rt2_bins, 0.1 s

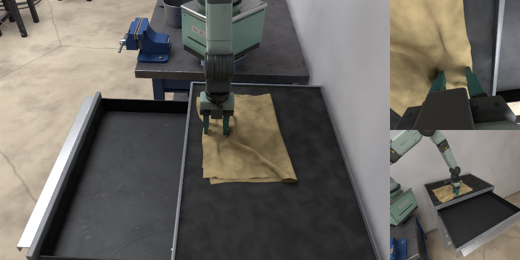R 343 -373 122, 0 0 -100, -70 -71 0, 45. Camera 885 -938 850, -55 48 -68, 67 75 0

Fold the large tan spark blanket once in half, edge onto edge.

0 128 128 128 128 128 128 130
